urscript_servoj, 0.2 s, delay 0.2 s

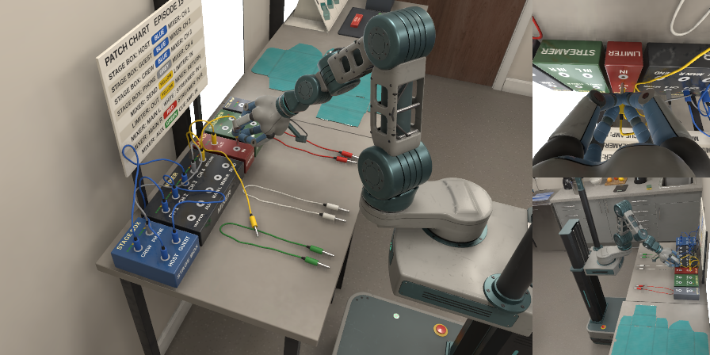R joints -21 61 7 138 -26 -3 -78, 617 -91 967, 71 -3 -70, 50 72 47, 8, tips 0 -8 158, 11 0 158, 0 19 157, -17 0 156. Torso joints 590. Base. Camera 215 845 1758, 24 -69 -68, -94 -35 2
servoj([-0.3595, 1.0616, 0.1149, 2.4092, -0.4492, -0.0511, -1.3651])
rq_move(242)
set_thumb([0.000, -0.008, 0.158])
set_index([0.011, 0.000, 0.158])
set_middle([0.000, 0.019, 0.157])
set_ring([-0.017, 0.000, 0.156])
set_torso([0.590])
set_base([0.000, 0.000, 0.0000])

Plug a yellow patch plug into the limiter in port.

servoj([-0.3593, 1.0559, 0.1371, 2.4087, -0.4462, -0.0729, -1.3705])
rq_move(255)
set_thumb([0.000, 0.000, 0.153])
set_index([-0.003, 0.000, 0.150])
set_middle([0.000, 0.009, 0.152])
set_ring([-0.008, 0.000, 0.152])
set_base([0.000, 0.000, -0.0001])
